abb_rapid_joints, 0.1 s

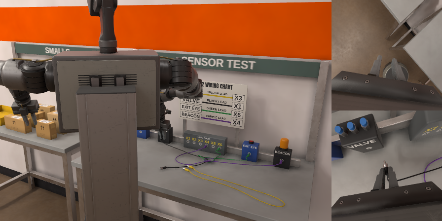R joints 68 24 -90 71 -70 -35 167, 617 -263 79, 27 -19 -94, -57 -82 0, 11. L joints 106 75 -116 131 -64 -18 -39, 426 419 260, 34 -6 -94, -1 -100 6, 28. Torso joints 920. Base. Camera -1068 -71 760, 95 -12 -29, -12 -99 1
T_ROB_R: MoveAbsJ [67.6,24.5,-90.0,70.6,-69.6,-34.9,166.9], vmax, fine, tool0;
T_ROB_R: g_MoveTo 10.6;
T_ROB_L: MoveAbsJ [106.0,75.4,-116.1,130.8,-64.3,-17.5,-38.7], vmax, fine, tool0;
T_ROB_L: g_MoveTo 27.8;
Set_torso [920.2];
Set_base [0.0,0.0,0.0];

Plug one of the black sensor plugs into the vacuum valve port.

T_ROB_R: MoveAbsJ [67.4,24.0,-90.4,68.3,-67.3,-34.7,164.2], vmax, fine, tool0;
T_ROB_R: g_MoveTo 0.3;
T_ROB_L: MoveAbsJ [106.0,75.5,-116.1,130.8,-64.3,-17.5,-38.8], vmax, fine, tool0;
